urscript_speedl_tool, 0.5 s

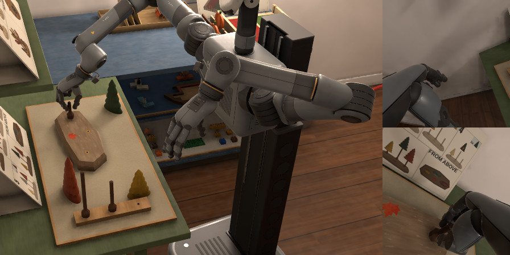R -394 1194 1721, 0 100 -1, -98 0 -19, 12, tips 17 29 123, 24 57 125, 6 56 124, -13 40 67. L 31 880 1131, 0 100 0, 73 0 68, 96, tips 17 13 122, 29 -106 123, 6 -107 125, -18 -107 121. Camera 1297, 3 59 80, 100 -5 0

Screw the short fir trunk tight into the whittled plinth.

speedl(in_tool([0.003, 0.002, 0.002, -0.01, 0.00, 0.66]), a=5) # right
rq_move(254) # right
set_thumb([0.004, 0.034, -0.008]) # right
set_index([0.000, -0.015, -0.006]) # right
set_middle([0.000, -0.012, -0.006]) # right
set_ring([0.000, 0.001, -0.005]) # right
speedl(in_tool([0.000, 0.000, 0.000, 0.00, 0.00, 0.00]), a=5) # left
rq_move(0) # left
set_thumb([0.000, 0.000, 0.000]) # left
set_index([0.000, 0.000, 0.000]) # left
set_middle([0.000, 0.000, 0.000]) # left
set_ring([0.000, 0.000, 0.000]) # left
